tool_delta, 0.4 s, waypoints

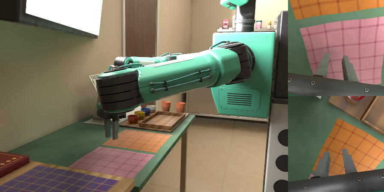R -92 292 1328, 1 100 0, 96 -1 29, 28. L -122 338 1045, 0 100 1, 78 0 -63, 28. Base. Camera 423, 0 17 98, 100 -1 0

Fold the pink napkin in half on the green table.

R392405549501500548500 L399471517501500477500 B500500500
